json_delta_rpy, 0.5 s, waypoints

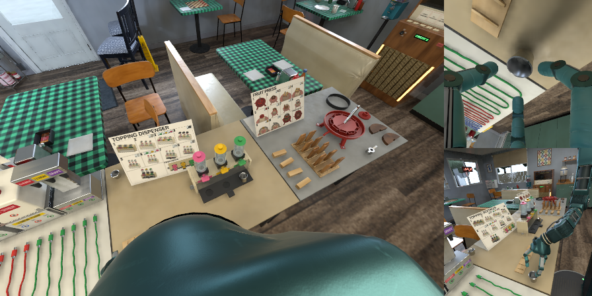R 257 351 78, 16 33 -93, -99 1 -17, 63, tips 0 -40 152, 34 20 152, -34 20 152. Base. Head -25 55. Camera 95 -31 923, 52 -24 -82, -42 -91 0

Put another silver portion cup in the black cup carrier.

{"arm": {"position": {"x": 4.7, "y": 8.9, "z": -34.6}, "grip": 0.41, "thumb": {"thumb_x": 0.0, "thumb_y": 1.9, "thumb_z": 0.0}, "index": {"index_x": -1.0, "index_y": -0.5, "index_z": 0.0}, "middle": {"middle_x": 1.7, "middle_y": -0.6, "middle_z": -0.1}}, "base": {"forward": -0.1, "left": 0.0, "turn_left": 0.0}}
